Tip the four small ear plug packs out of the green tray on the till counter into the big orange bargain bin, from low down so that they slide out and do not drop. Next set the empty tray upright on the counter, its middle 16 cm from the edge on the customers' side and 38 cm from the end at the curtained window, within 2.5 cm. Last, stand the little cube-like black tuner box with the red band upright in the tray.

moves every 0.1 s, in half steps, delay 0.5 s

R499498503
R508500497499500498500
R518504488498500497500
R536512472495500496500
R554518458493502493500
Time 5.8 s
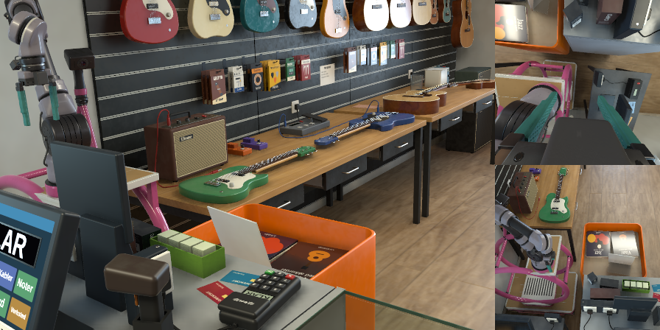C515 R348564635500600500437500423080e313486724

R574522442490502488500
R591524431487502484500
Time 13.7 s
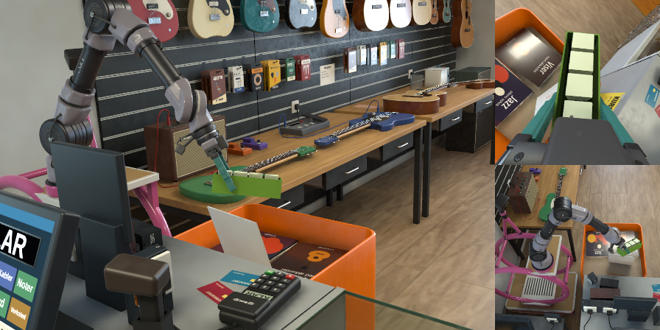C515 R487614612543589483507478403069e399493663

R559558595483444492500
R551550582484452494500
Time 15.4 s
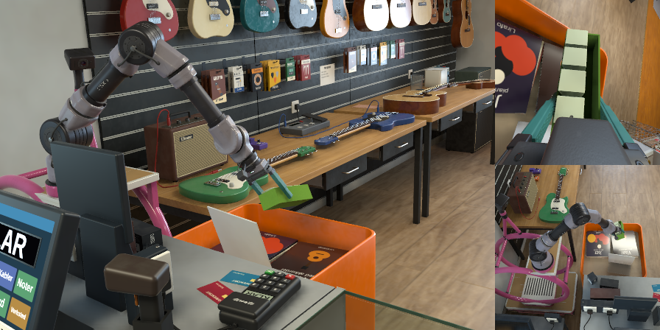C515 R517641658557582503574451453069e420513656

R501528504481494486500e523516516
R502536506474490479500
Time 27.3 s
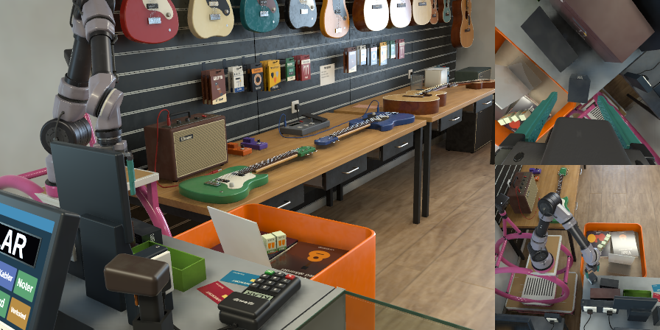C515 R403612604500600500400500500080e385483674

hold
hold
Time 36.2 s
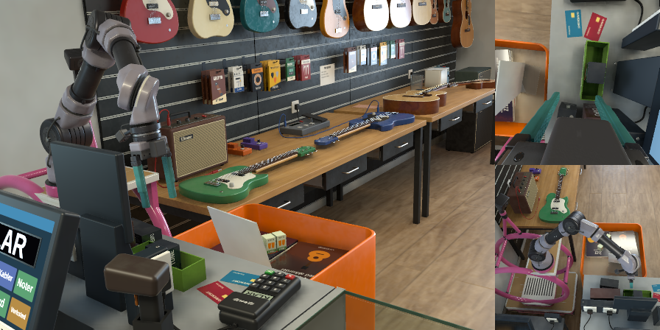C515 R442600550511599491437500422070e401504641

hold
hold
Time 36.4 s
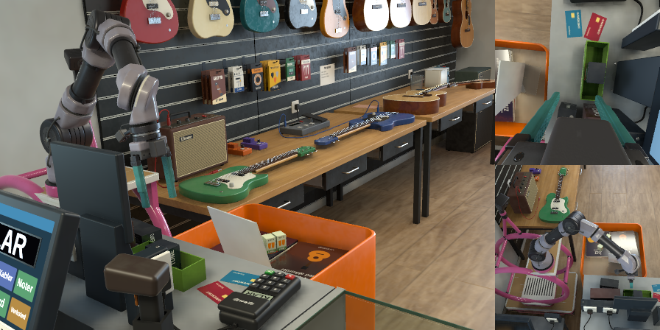C515 R443600550511599491437500422070e401504641

hold
hold
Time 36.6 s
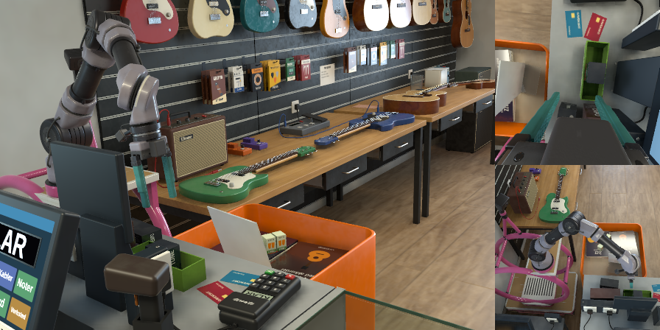C515 R443600550511599491437500422070e401504641

hold
hold
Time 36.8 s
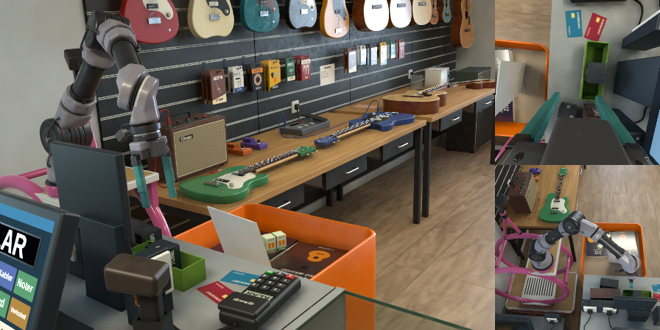C515 R443600550511599491437500422070e401504641

hold
hold
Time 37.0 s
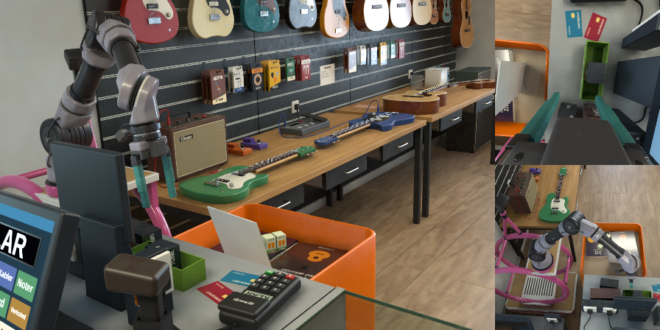C515 R443600550511599491437500422070e401504641

hold
hold
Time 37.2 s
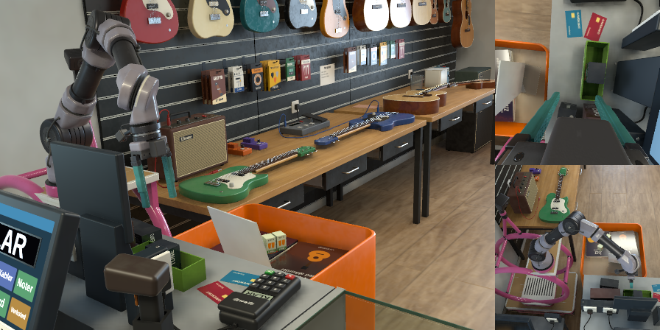C515 R443600550511599491437500422070e401504641

done
